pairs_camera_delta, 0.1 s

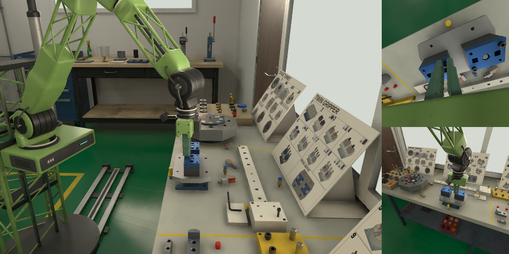R -13 96 964, 0 94 35, 16 -35 92, 8. Camera 535, 0 -94 -35

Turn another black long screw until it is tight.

position x=+0 y=-1 z=+0 rotation rx=+0.0 ry=-4.1 rz=-1.5 grip=-8
